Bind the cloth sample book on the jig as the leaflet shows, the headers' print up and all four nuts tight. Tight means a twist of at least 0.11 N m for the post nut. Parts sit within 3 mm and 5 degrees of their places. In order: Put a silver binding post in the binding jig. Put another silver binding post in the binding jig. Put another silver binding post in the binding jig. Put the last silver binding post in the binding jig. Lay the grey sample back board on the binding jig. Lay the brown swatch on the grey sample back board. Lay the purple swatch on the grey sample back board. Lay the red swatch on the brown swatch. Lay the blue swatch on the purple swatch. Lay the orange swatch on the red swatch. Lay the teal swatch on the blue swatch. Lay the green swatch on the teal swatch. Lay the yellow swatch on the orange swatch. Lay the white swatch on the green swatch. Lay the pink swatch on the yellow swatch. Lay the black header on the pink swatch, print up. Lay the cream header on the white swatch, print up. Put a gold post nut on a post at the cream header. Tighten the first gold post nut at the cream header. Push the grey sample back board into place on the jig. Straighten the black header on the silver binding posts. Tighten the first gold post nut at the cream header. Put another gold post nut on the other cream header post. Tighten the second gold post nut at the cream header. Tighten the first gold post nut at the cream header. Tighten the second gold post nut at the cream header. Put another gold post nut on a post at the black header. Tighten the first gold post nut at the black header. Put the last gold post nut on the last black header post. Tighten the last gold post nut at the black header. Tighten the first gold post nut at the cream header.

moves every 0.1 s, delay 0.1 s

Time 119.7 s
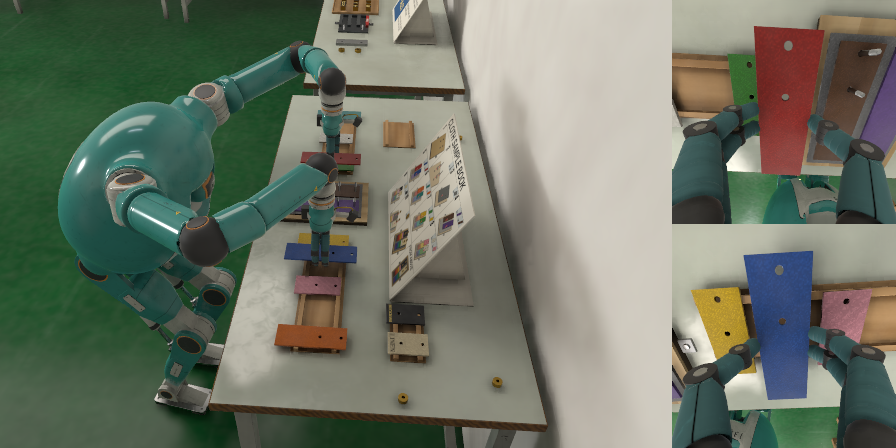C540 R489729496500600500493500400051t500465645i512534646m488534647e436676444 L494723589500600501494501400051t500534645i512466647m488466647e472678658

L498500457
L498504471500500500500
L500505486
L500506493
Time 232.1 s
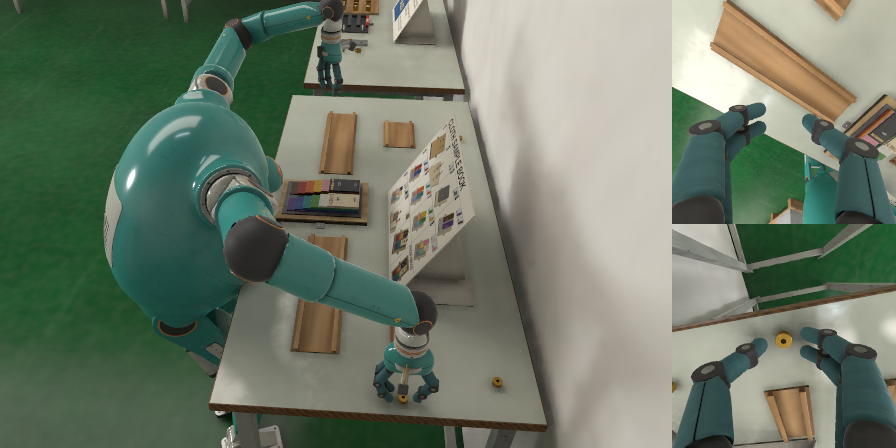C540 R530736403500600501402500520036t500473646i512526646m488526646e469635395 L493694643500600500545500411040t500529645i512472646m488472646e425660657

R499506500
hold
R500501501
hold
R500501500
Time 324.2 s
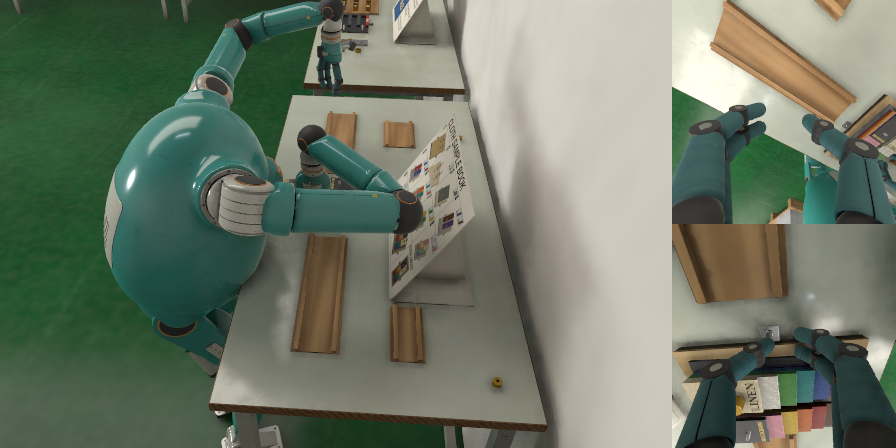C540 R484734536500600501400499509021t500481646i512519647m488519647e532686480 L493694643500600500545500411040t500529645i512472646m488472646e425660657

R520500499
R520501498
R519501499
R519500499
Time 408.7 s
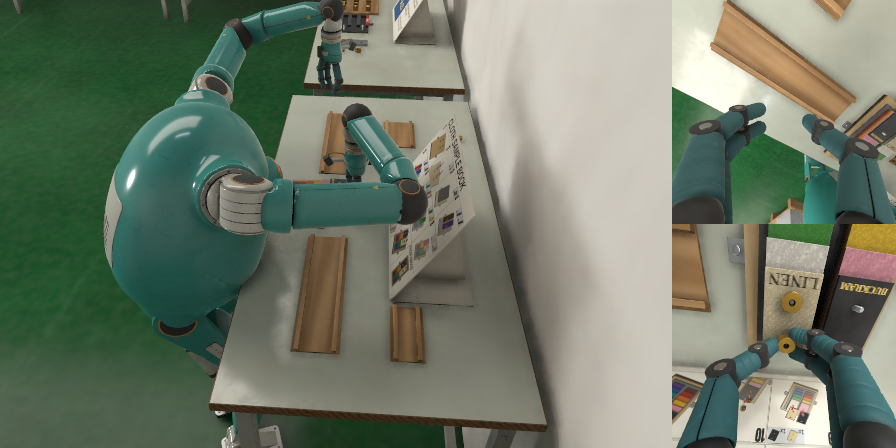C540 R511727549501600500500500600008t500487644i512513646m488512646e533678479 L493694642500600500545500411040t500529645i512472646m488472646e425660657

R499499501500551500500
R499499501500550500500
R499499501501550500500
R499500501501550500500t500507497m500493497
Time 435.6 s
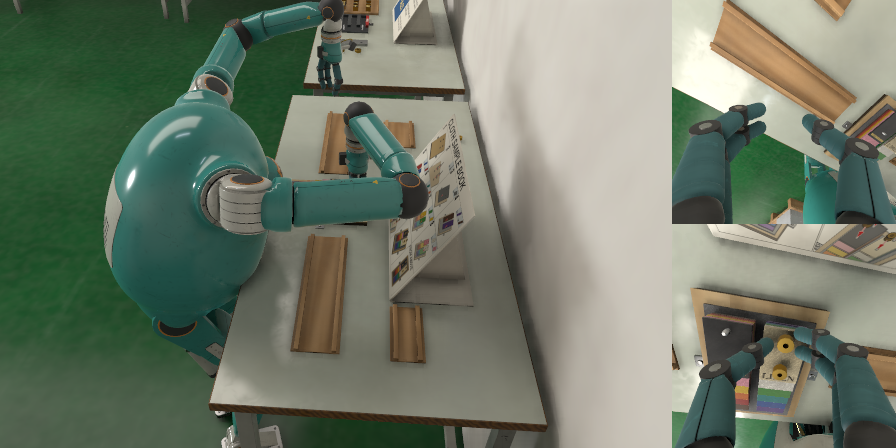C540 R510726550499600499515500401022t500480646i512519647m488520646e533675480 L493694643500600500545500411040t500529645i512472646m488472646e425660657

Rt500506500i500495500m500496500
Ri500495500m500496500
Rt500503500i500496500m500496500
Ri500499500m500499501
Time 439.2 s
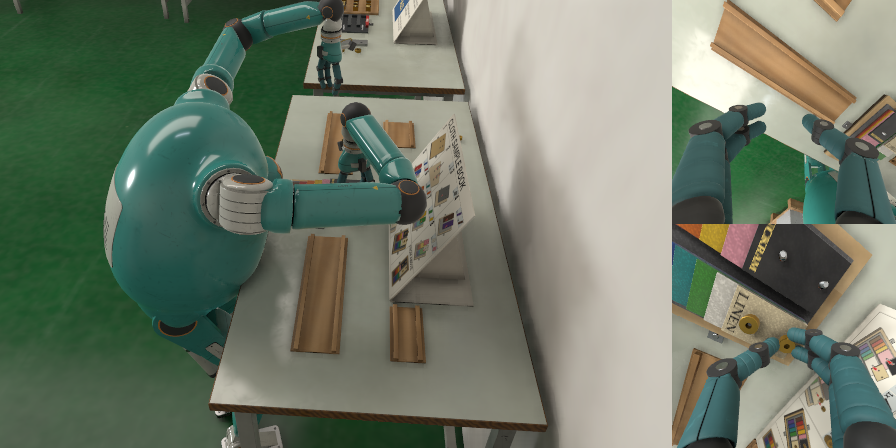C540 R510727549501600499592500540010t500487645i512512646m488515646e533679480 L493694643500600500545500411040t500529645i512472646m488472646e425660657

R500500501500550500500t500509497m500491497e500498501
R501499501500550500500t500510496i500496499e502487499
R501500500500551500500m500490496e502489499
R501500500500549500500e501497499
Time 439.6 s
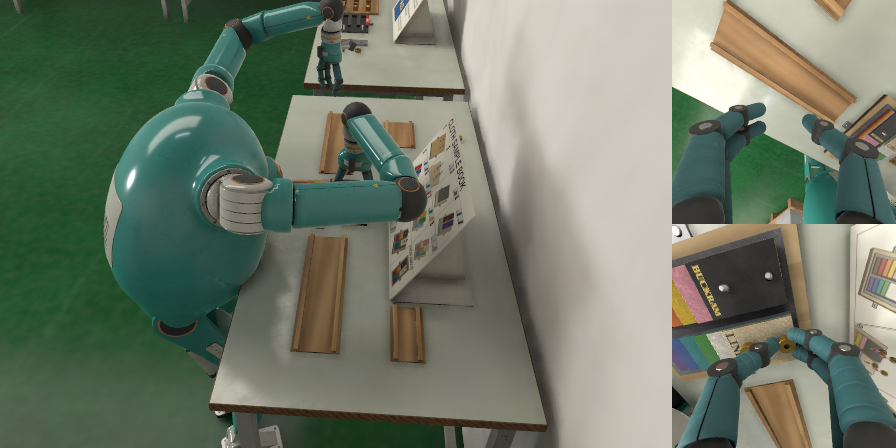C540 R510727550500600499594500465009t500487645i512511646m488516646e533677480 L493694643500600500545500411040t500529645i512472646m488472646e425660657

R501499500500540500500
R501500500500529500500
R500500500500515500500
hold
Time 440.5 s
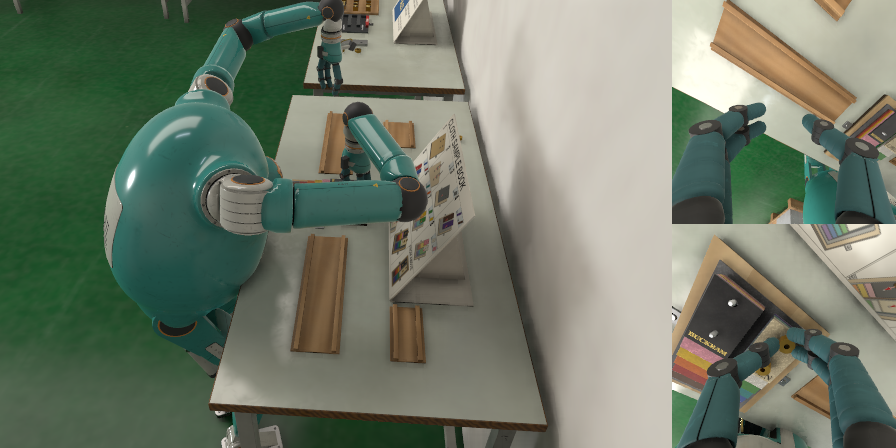C540 R510727550500600499562500421010t500487645i512511646m488516646e533677480 L493694643500600500545500411040t500529645i512472646m488472646e425660657

Rt500497500i500504500m500503500
Rt500496500i500505500m500504500
Rt500495500i500507500m500504500
Rm500501500
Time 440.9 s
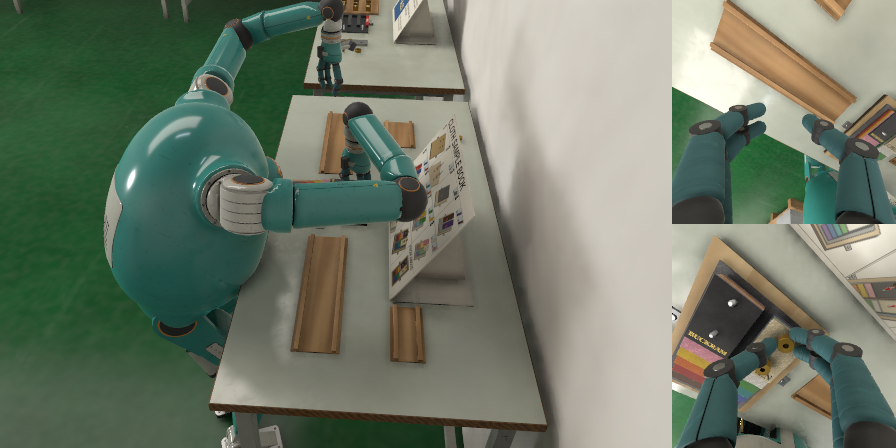C540 R510727550499600499562500422016t500483646i512515646m488519646e533677480 L493694643500600500545500411040t500529645i512472646m488472646e425660657

Ri500503500
hold
hold
R500499500
hold
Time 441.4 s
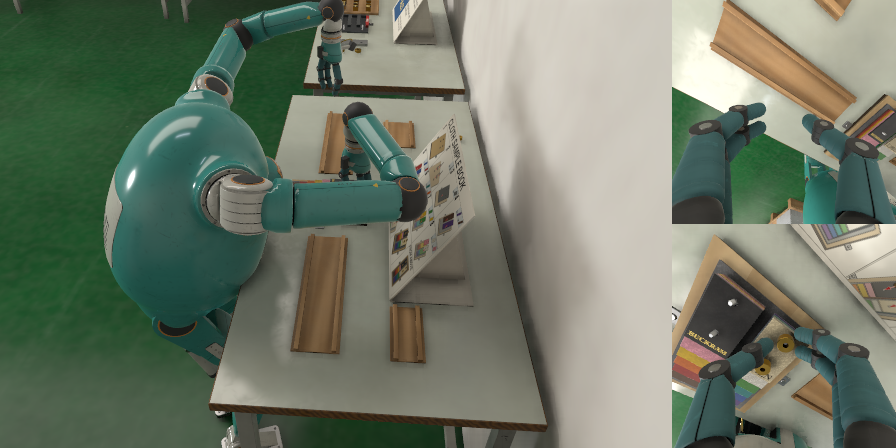C540 R510727550499600499562500422023t500480646i512519646m488520646e533677480 L493694643500600500545500411040t500529645i512472646m488472646e425660657

hold
hold
R500500500500490500500
R500499499500477500500
R499499499500464500500
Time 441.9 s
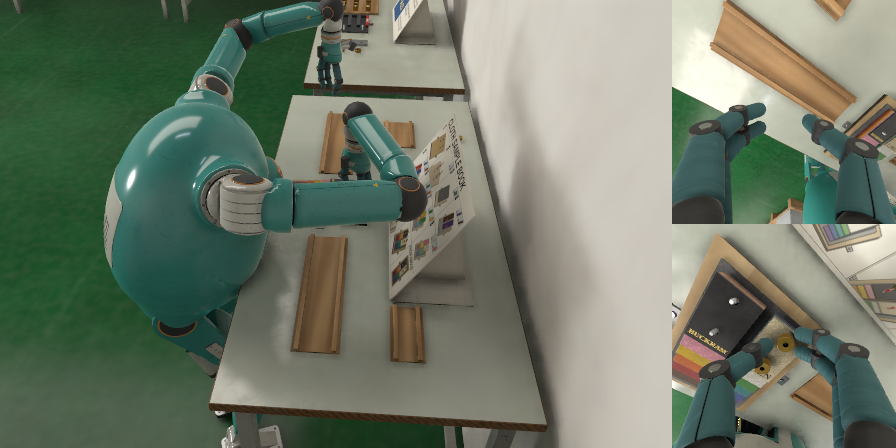C540 R510726550499600499567500425023t500479646i512519646m488520646e533677480 L493694643500600500545500411040t500529645i512472646m488472646e425660657

R499499499500455500500
R500499499500451500500
R500498499500450500500
R500498499500449500500
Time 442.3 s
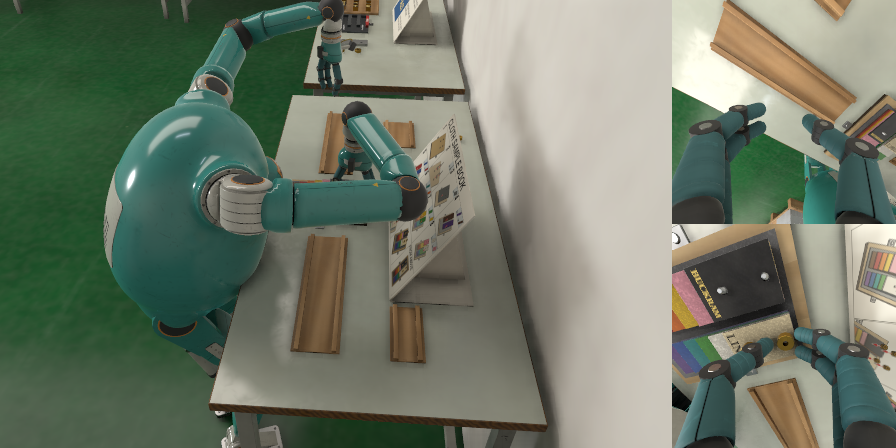C540 R510726550500600499598500479023t500479646i512519646m488520646e533677480 L493694643500600500545500411040t500529645i512472646m488472646e425660657

R501499499500449500500e500495498
R501500499500449500500e500495498
R500500500500450500500e501497498
R500501500500450500500
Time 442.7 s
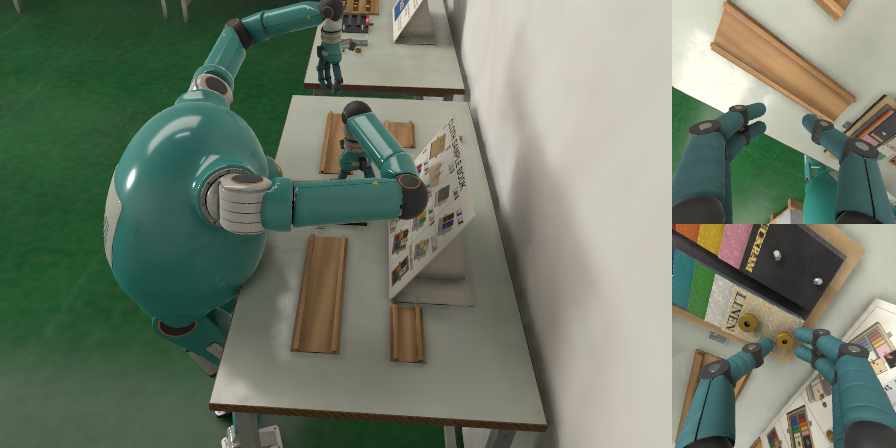C540 R510725549501600500584500554023t500479646i512519646m488520646e533675479 L493694643500600500545500411040t500529645i512472646m488472646e425660657

R500500500500449500500
R501499500500449500500
R501499499500450500500
R501500499500450500500
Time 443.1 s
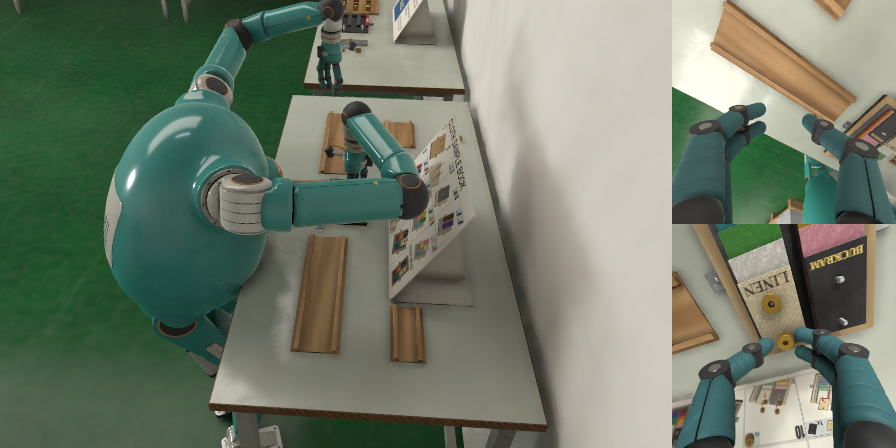C540 R510725549501600500523500597023t500479646i512519646m488520646e534675479 L493694643500600500545500411040t500529645i512472646m488472646e425660657

R501500500500449500500
R501500501500450500500
R500500501500450500500e500496500
R500500500500449500500
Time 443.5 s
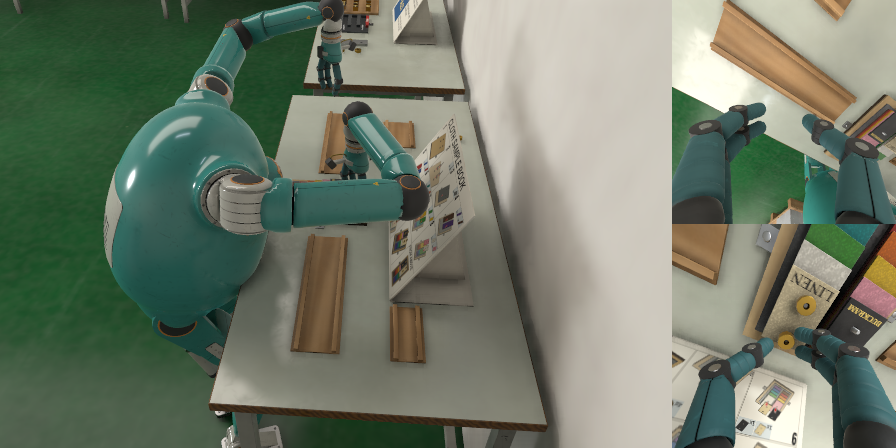C540 R511725549501600501449499586023t500479646i512519646m488520646e534675478 L493694643500600500545500411040t500529645i512472646m488472646e425660657

R501500500500450500500
R500500500500450500500
R500500501500450500500
R500500501500449500500
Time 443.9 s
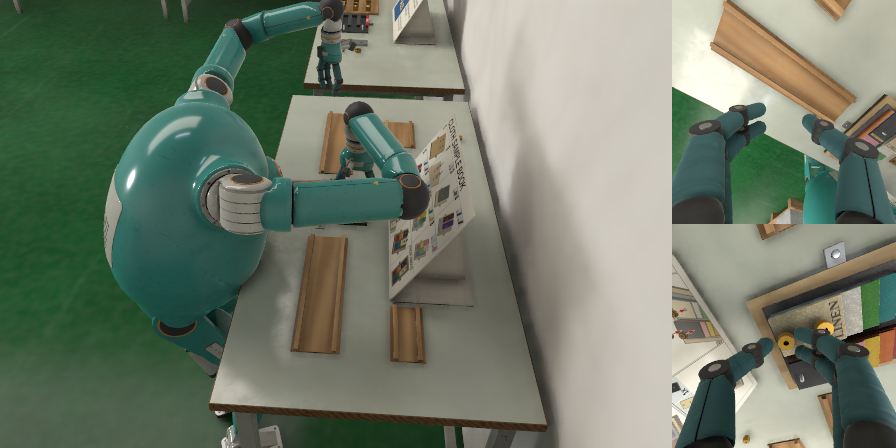C540 R511725550500600501404499527023t500479646i512519646m488520646e534674478 L493694643500600500545500411040t500529645i512472646m488472646e425660657

R500500500500449500500
R500500500500450499500
R500501501500450499500e500496502
R500501501500449500500
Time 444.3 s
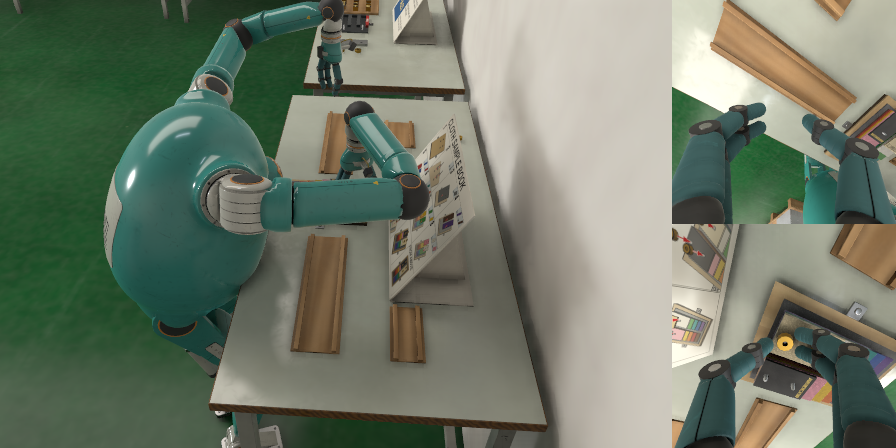C540 R511725550499600501412500452023t500479646i512519646m488520646e534674478 L493694643500600500545500411040t500529645i512472646m488472646e425660657

R500501501500449500500
R500501501500450500500
R499501501500451500500
R499501500500460500500
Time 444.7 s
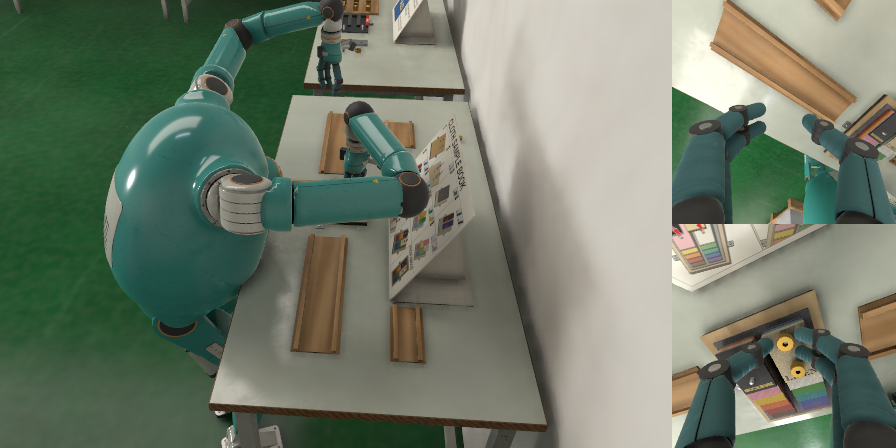C540 R511726550499600500470500405023t500479646i512519646m488520646e534674479 L493694643500600500545500411040t500529645i512472646m488472646e425660657

R500501500500472500500
R500501500500485500500
R500501500500495500500
hold
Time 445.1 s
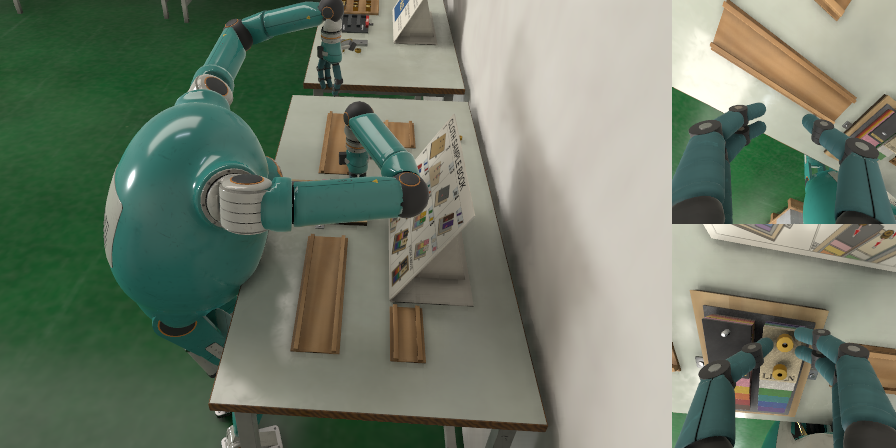C540 R510726550499600499514500401023t500479646i512519646m488520646e534674479 L493694643500600500545500411040t500529645i512472646m488472646e425660657

Rt500505500i500497500m500496500
Ri500496500
Rt500505500i500496500m500496500
Rt500504500i500496500m500495500
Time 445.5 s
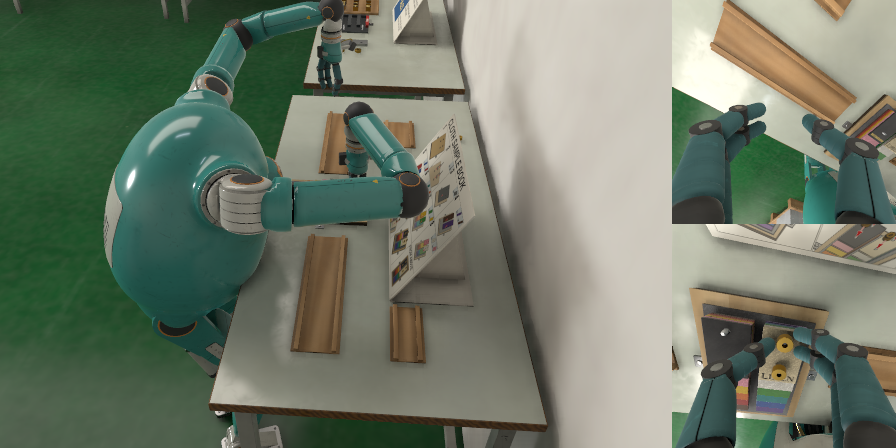C540 R510727550499600499515500401018t500483646i512518646m488517646e534674479 L493694643500600500545500411040t500529645i512472646m488472646e425660657

Rt500502499i500501500m500499500
Rt500504498i500499499m500498499
Rt500507496i500496498m500496498
Rt500509496i500494498m500494498
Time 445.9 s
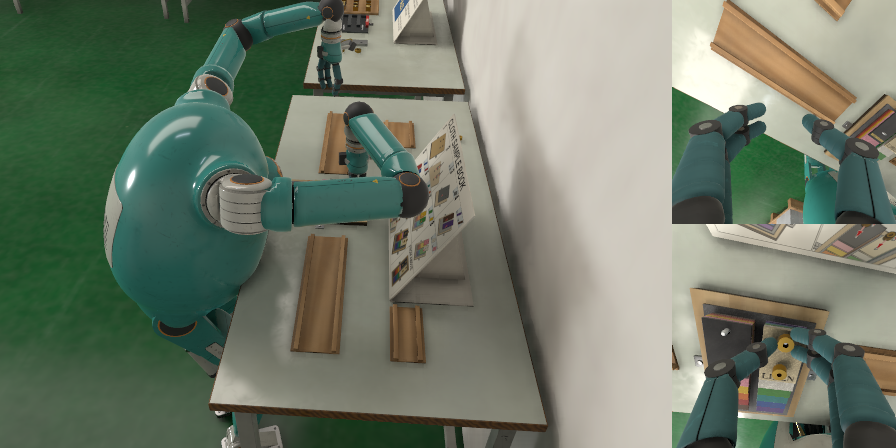C540 R510726550499600499515500401014t500485645i512516646m488515646e534674479 L493694643500600500545500411040t500529645i512472646m488472646e425660657

Rm500494498
R500499500
R500499500500502500500t500506498i500498500m500495498
R500499500500511500500
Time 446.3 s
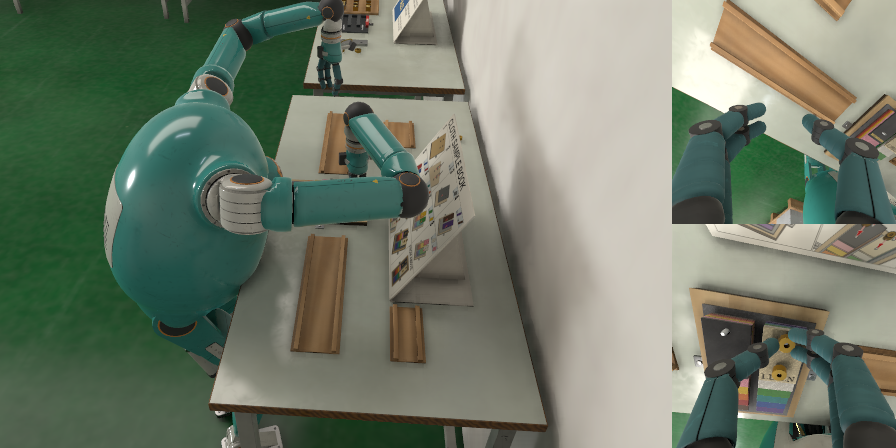C540 R510727550499600499515499401010t500486644i512513645m488514646e534674479 L493694643500600500545500411040t500529645i512472646m488472646e425660657

R501500500500522500500
R501500500500535500500e500497499
R501499499500545500500
R501499498500549500500
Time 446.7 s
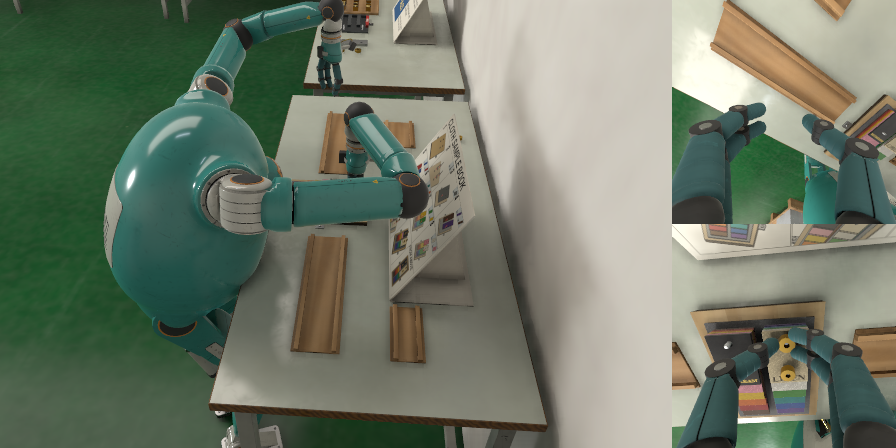C540 R511727550499600500483499402010t500486645i512513646m488514646e534674479 L493694643500600500545500411040t500529645i512472646m488472646e425660657

R501499498500550500500t500507498i500497499m500494498
R501499499500551500500t500508497i500496498m500493498
R500500499500551500500t500509497i500495498
R500500498500550500500m500492497
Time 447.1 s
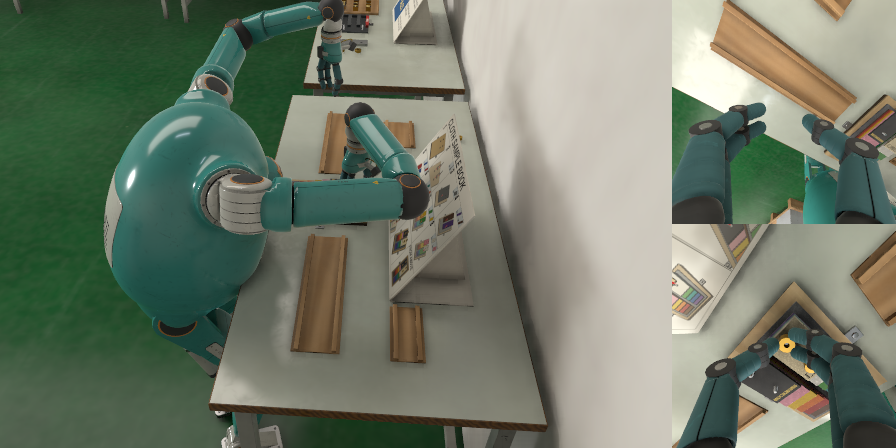C540 R511726550499600501420500441010t500487645i512513646m488515646e534674478 L493694643500600500545500411040t500529645i512472646m488472646e425660657

R500499498500551500500t500509496i500495498e500498499
R500499499500550500500m500492497e500497500
R499500499500550500500e500499500
R499500499500551500500
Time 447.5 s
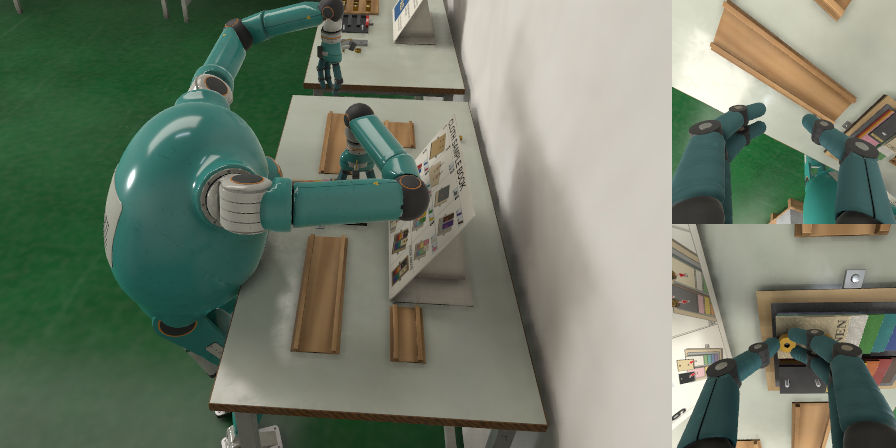C540 R511726549500600501401500513009t500487645i512512645m488514646e534674478 L493694643500600500545500411040t500529645i512472646m488472646e425660657

R499499499500551500500
R499499499500551500500
R499500500500550500500
R499500500500550500500
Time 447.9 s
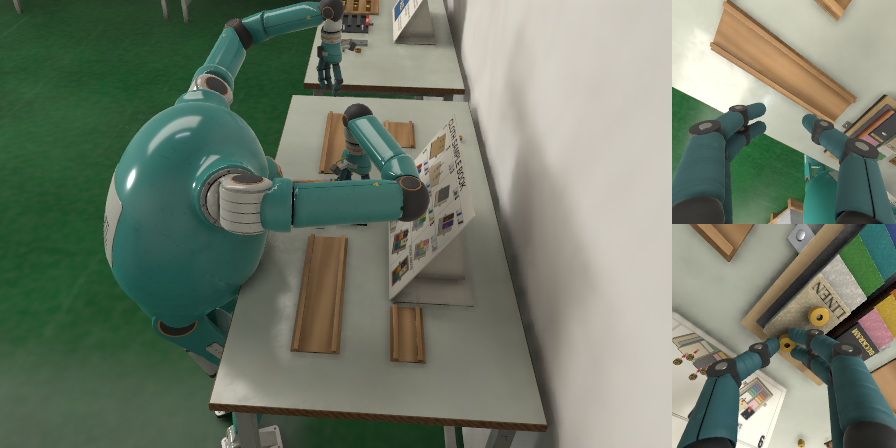C540 R511727549501600501438500578009t500487645i512512645m488514646e534675478 L493694643500600500545500411040t500529645i512472646m488472646e425660657

R499499500500551501500e500499501
R499499500500551500500
R499499501500550500500
R499499501500550500500t500507498m500493498
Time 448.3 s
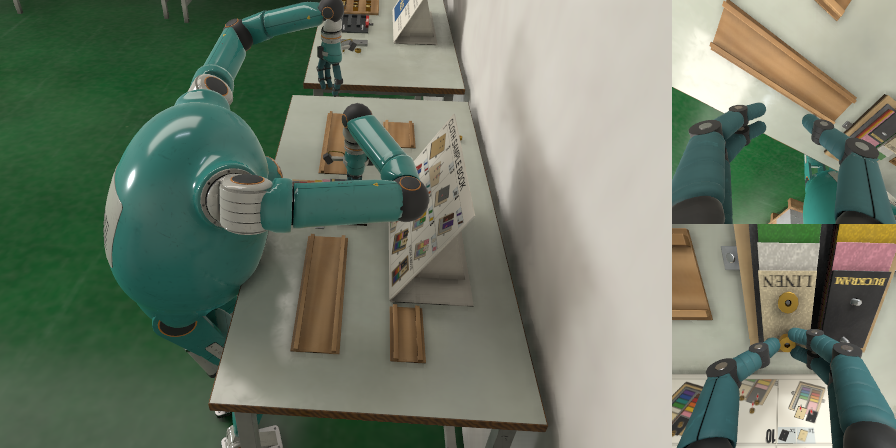C540 R510727549501600500510500599009t500487645i512512645m488514646e534676478 L493694643500600500545500411040t500529645i512472646m488472646e425660657

R500499501500551500500t500505498i500497499m500494498
R500499501500551500500
R500499501500550500500t500507498
R501499501500550500500t500508497i500496499m500493498e500499501
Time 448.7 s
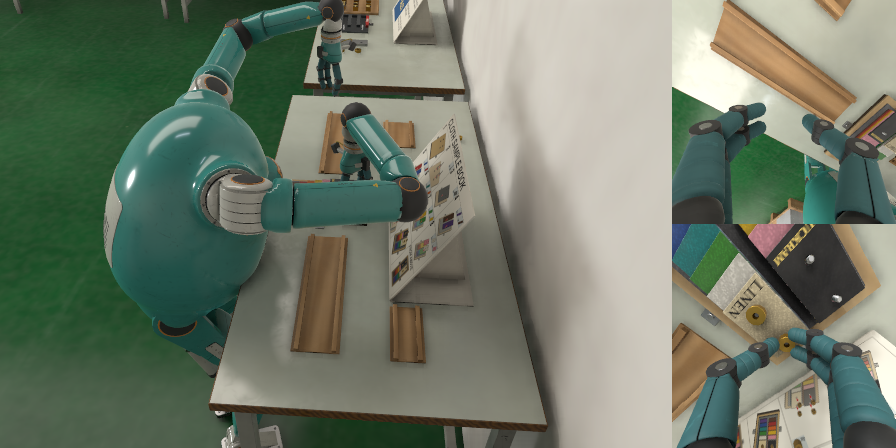C540 R510726549501600500576500565010t500486645i512512645m488514646e533677479 L493694643500600500545500411040t500529645i512472646m488472646e425660657

R501500501500551500500t500510496m500492497e500498501
R501500500500551500500m500491497
R501500499500551500500t500511496i500497499m500490496
R501500499500551500500t500510496
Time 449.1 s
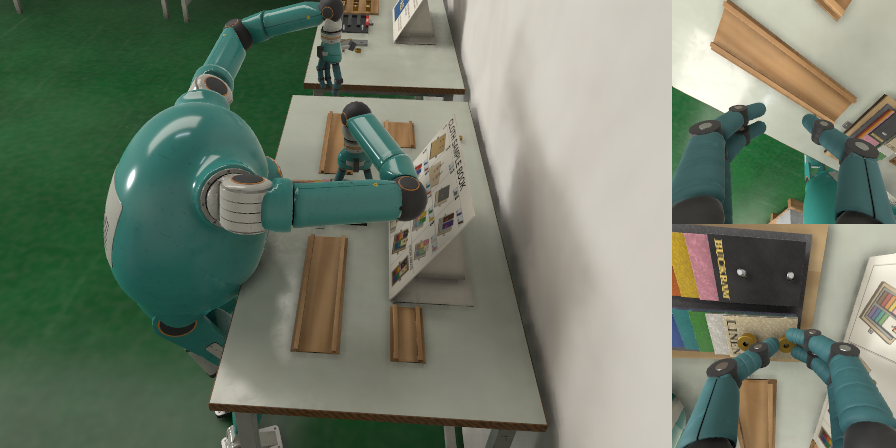C540 R510726550500600499600500494008t500487645i512510645m488514646e533677480 L493694643500600500545500411040t500529645i512472646m488472646e425660657

R502501500500549500500t500509496i500497499m500492497
R501501500499540500500t500510496
R501501499499529500500
R500501499500516500500t500511496m500490497
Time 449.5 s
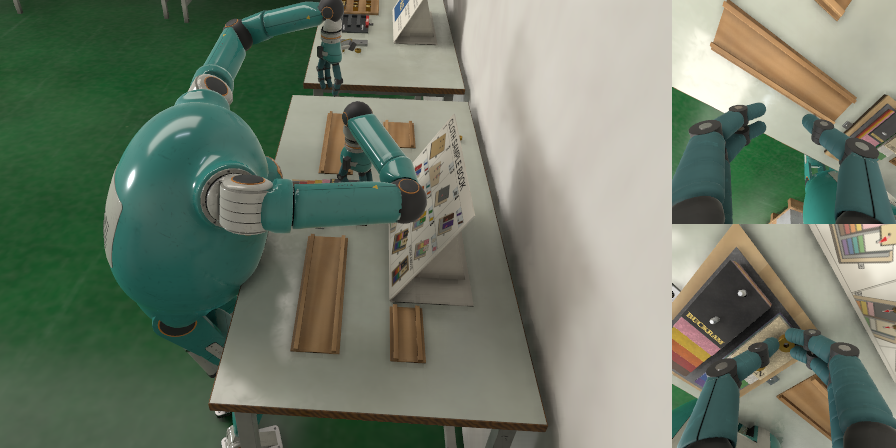C540 R510726550500600499572500431008t500486645i512509645m488514646e533679480 L493694643500600500545500411040t500529645i512472646m488472646e425660657

Ri500501500
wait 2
Rt500505498i500500501m500494498
Rt500499500i500499500m500499500
Rt500498500i500501500m500501500
Rt500497500i500503500m500503500
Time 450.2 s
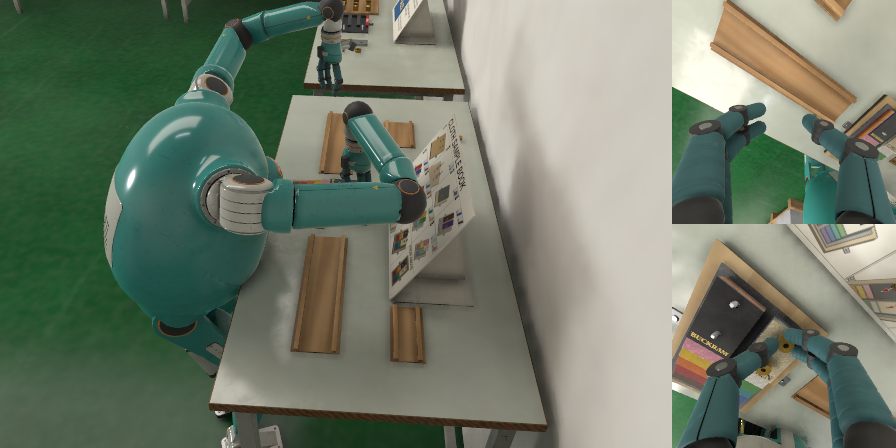C540 R511726550500600500562500421009t500485646i512508644m488516647e533679480 L493694643500600500545500411040t500529645i512472646m488472646e425660657

Rt500497500i500505501m500504500
Rt500495500i500508502m500505500
Ri500510502m500502500
Ri500511502
Ri500506501
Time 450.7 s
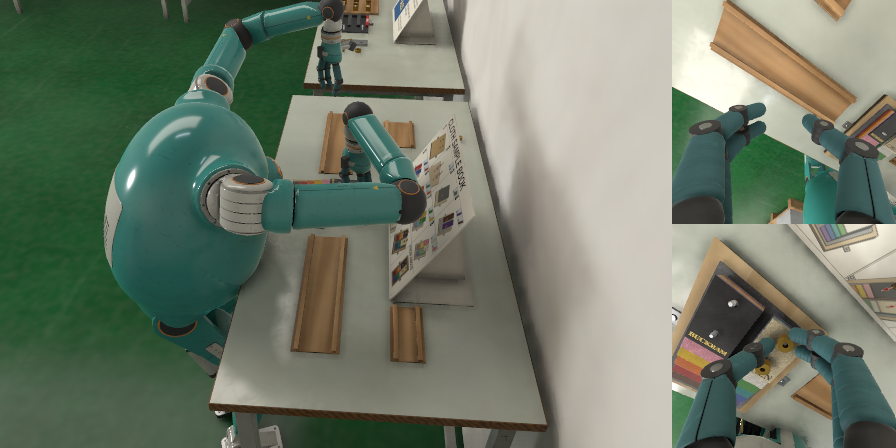C540 R510727550500600499562500422020t500480646i512515645m488520647e533679480 L493694643500600500545500411040t500529645i512472646m488472646e425660657

Ri500502501
hold
Ri500499500
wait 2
R500500500500497500500
R500500500500492500500
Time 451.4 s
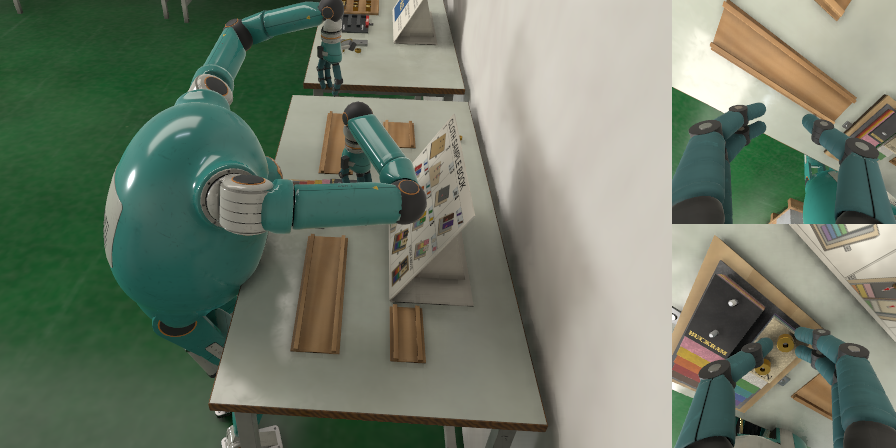C540 R510727550500600499563500422024t500479646i512520647m488520647e533679480 L493694643500600500545500411040t500529645i512472646m488472646e425660657

R500500500500487500500
R500500500500484500500
R500500500500483500500
R500501500500482500500
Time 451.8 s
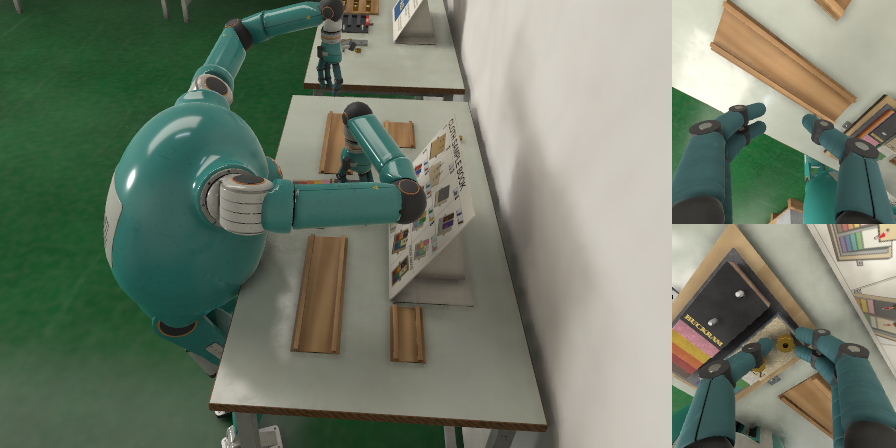C540 R510727550500600499577500436024t500479646i512520647m488520647e533679480 L493694643500600500545500411040t500529645i512472646m488472646e425660657

R500501501500482500500e500496500
R500500501500483500500
R500500500500483500500
R500501500500482500500
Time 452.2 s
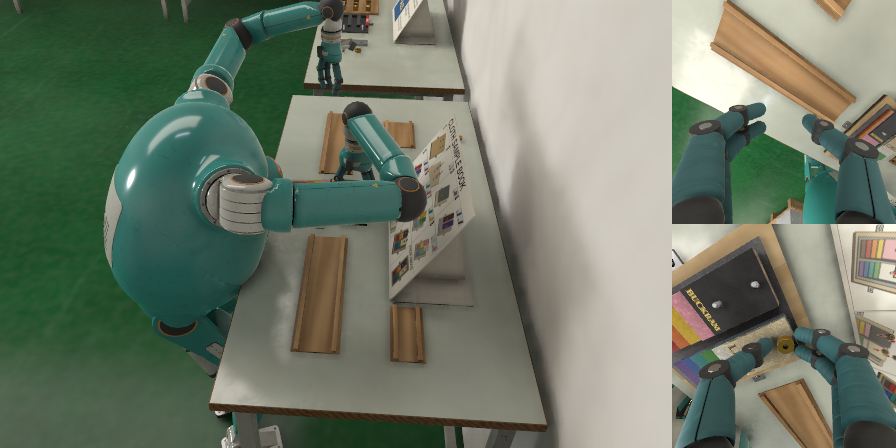C540 R510727550500600499591500459024t500479646i512520647m488520647e533678480 L493694643500600500545500411040t500529645i512472646m488472646e425660657

R500500500500482500500
R500500500500483500500
R499501501500483500500
R499501501500482500500
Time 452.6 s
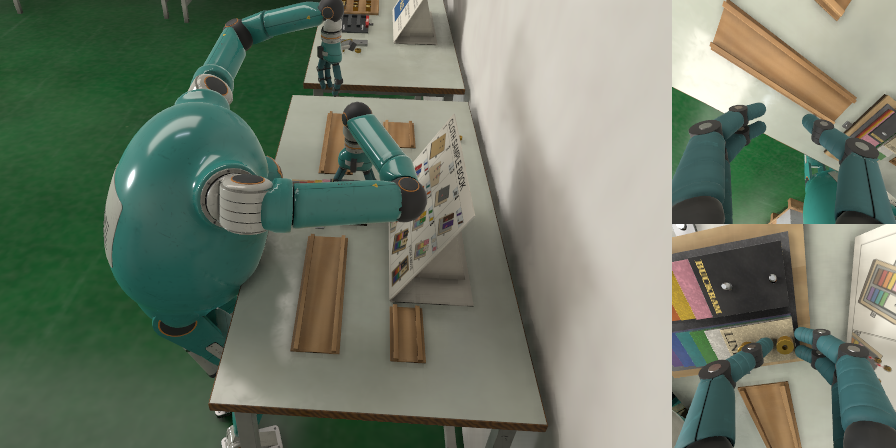C540 R510727550500600499599500485024t500479646i512520647m488520647e533678480 L493694643500600500545500411040t500529645i512472646m488472646e425660657

R499500501500482500500
R499500500500483500500
R499500500500483500500
R500500500500483500500
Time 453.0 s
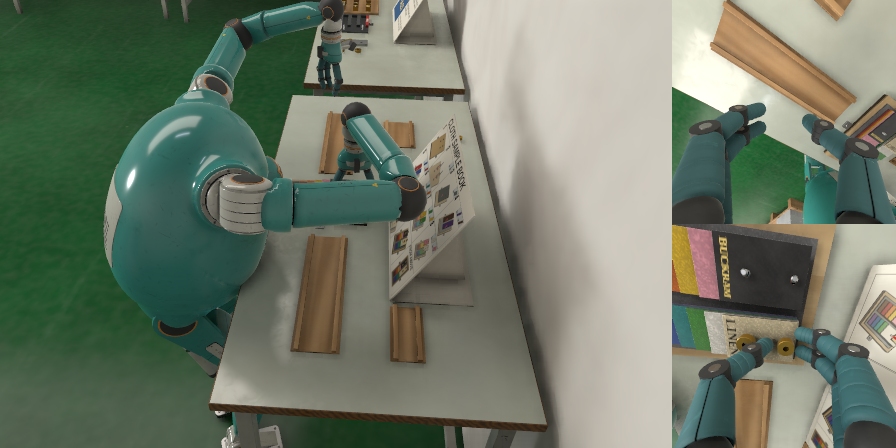C540 R510727551501600500599500513024t500479646i512520647m488520647e533677481 L493694643500600500545500411040t500529645i512472646m488472646e425660657

R500500500500486500500
R500500501500491500500
R500500501500495500500
hold
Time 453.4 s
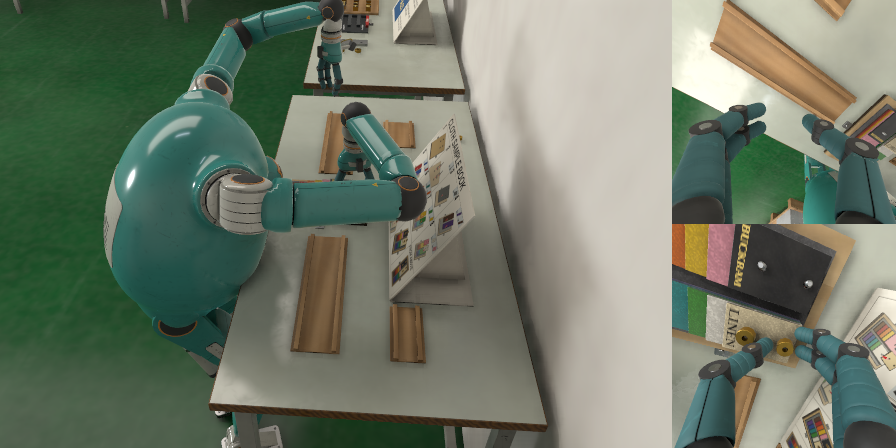C540 R510727551501600500595499531024t500479646i512520647m488520647e533677481 L493694643500600500545500411040t500529645i512472646m488472646e425660657

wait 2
R500501500t500505500i500496500m500495500
Rt500506500i500495500m500494500
Rt500506500i500495500m500494500
Rt500506500i500495500m500499500
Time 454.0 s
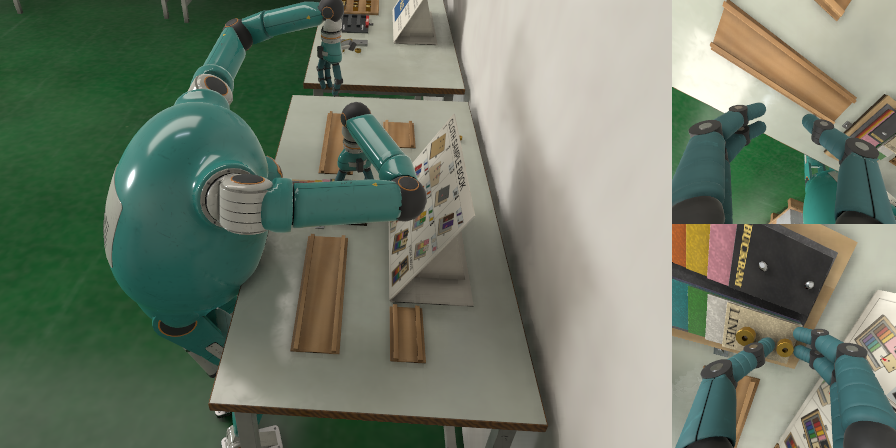C540 R510727551501600500595500532018t500482646i512517647m488517647e533677481 L493694643500600500545500411040t500529645i512472646m488472646e425660657

Rt500501499i500495500m500499499
Ri500495500
Rt500500499i500495500
Ri500495500
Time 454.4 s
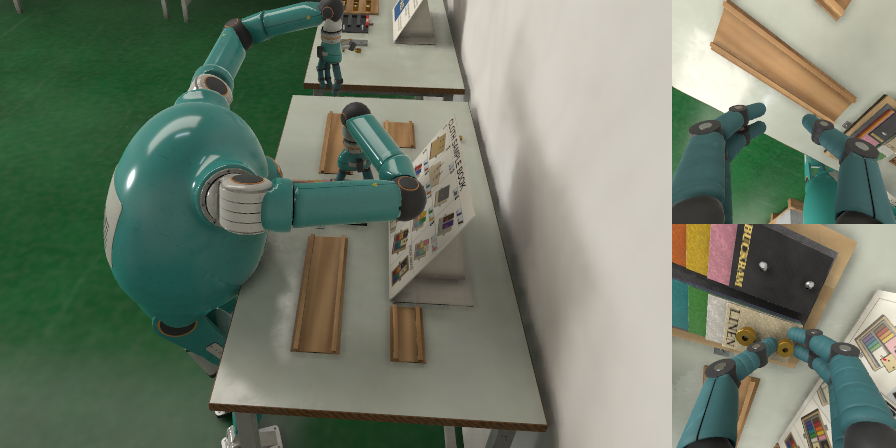C540 R510727551501600500595500531013t500484646i512512647m488517647e533677481 L493694643500600500545500411040t500529645i512472646m488472646e425660657

Ri500495500
Ri500499500
Rt500511496i500493497m500491497
Rt500520491i500487493m500484494
